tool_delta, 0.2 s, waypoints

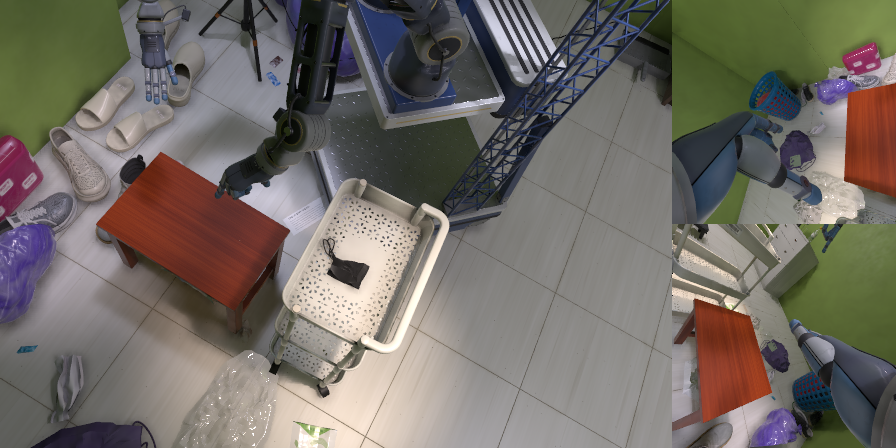R -250 1171 892, 2 98 -17, 13 -17 -98, 27, tips 47 87 62, 22 122 80, 4 131 84, -14 119 85. L -29 1000 519, 0 100 0, 94 0 33, 60, tips 13 10 103, 12 -87 104, 6 -36 62, -9 -34 56. Camera 1842, 14 90 41, 99 -16 0

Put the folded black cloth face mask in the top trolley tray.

done
